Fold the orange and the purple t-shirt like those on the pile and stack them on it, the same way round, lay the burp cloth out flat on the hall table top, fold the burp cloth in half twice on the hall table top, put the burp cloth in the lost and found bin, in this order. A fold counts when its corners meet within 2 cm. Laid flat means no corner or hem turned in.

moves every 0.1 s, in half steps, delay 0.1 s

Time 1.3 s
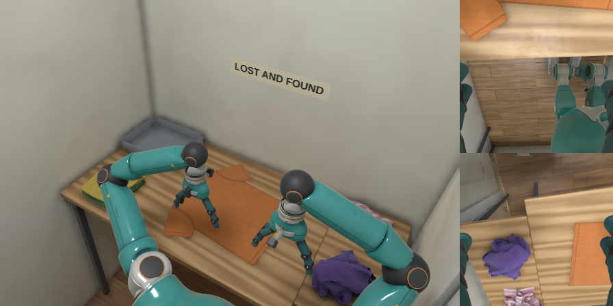C540 R534695379500600500420500560126t500425646i512574647m488574647e594672352 L477719434500600500580500441126t500575645i512426647m488426647e413697448

hold
B500501500
B500505500
B500510500
B500515500
B500519500
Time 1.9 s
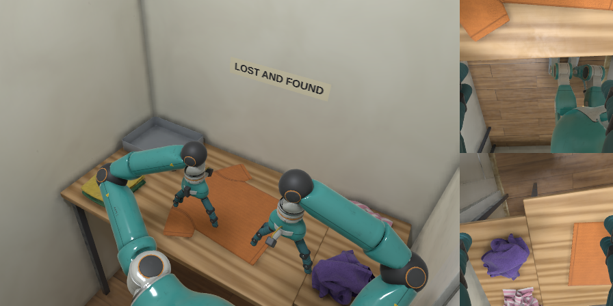C540 R532695381500600500420500560126t500425646i512574647m488574647e591672355 L475719435500600500580500441126t500575645i512426647m488426647e410697450

B500523500
B500526500
B500530500
B500532500
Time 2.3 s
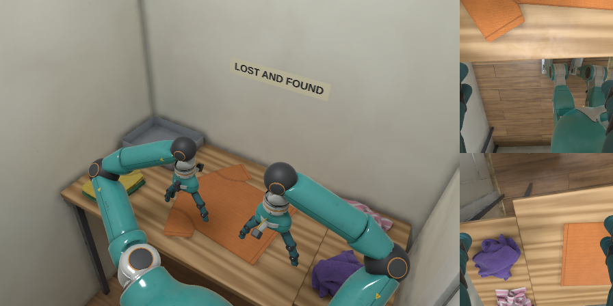C540 R523695387500600500420500560126t500425646i512574647m488574647e581672361 L466719442500600500580500441126t500575645i512426647m488426647e401697457

B500534500
B500536500
B500537500
B500536500
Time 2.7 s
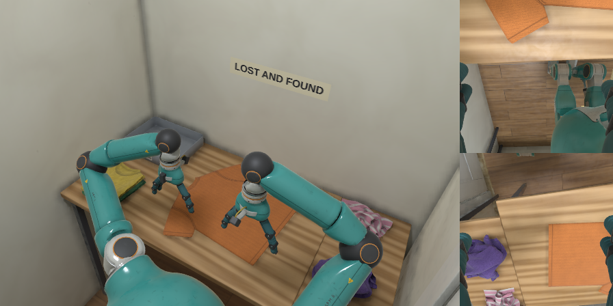C540 R513695395500600500420500560126t500425646i512574647m488574647e572672368 L456719450500600500580500441126t500575645i512426647m488426647e391697464

B500536500
B500535500
B500533499
B500530499
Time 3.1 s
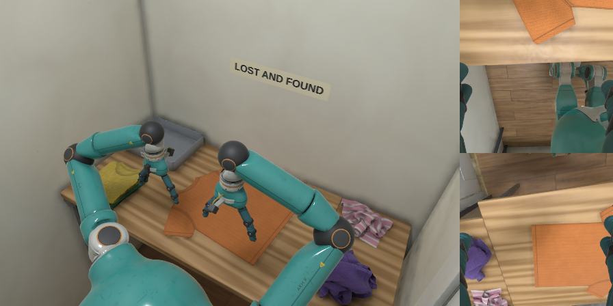C540 R498695406500600500420500560126t500425646i512574647m488574647e556672380 L441719460500600500580500441126t500575645i512426647m488426647e376697475

B500528500
B500524500
B500521500
B500516500
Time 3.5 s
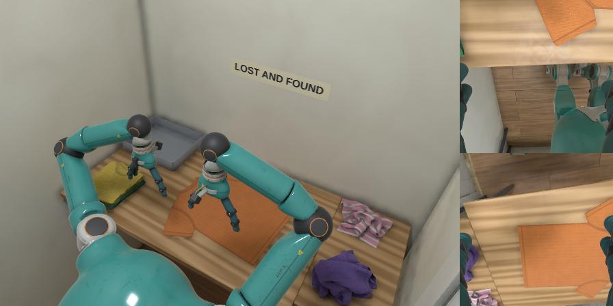C540 R488695413500600500420500560126t500425646i512574647m488574647e548672386 L432719467500600500580500440126t500575645i512426647m488426647e367697482

B500512500
B500507500
hold
hold
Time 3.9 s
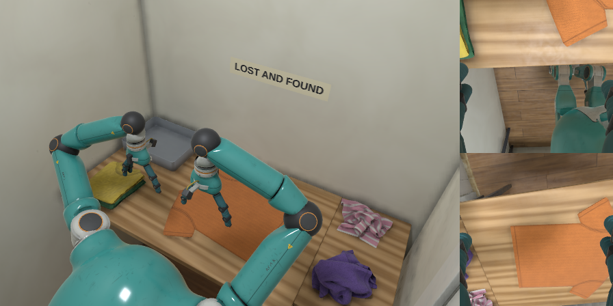C540 R485695415500600500420500560126t500425646i512574647m488574647e545672388 L428719470500600500580500440126t500575645i512426647m488426647e364697484

hold
hold
hold
hold
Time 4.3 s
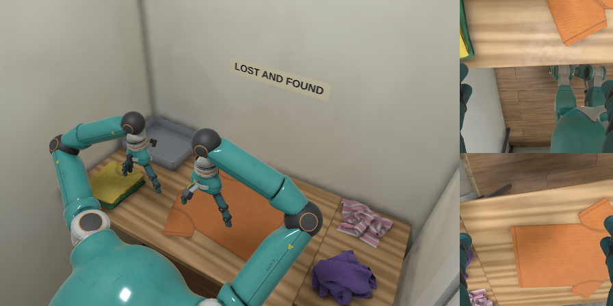C540 R485695415500600500420500560126t500425646i512574647m488574647e545672388 L428719470500600500580500440126t500575645i512426647m488426647e364697484

hold
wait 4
Rt500501500i500499500m500499500 Lt500499500i500501500m500501500
R502506500t500503501i500498501m500498501 L502504499500494500500
R506512501t500507503i500494502m500494502e507496487 L504508499500488500500t500497500i500503500m500503500
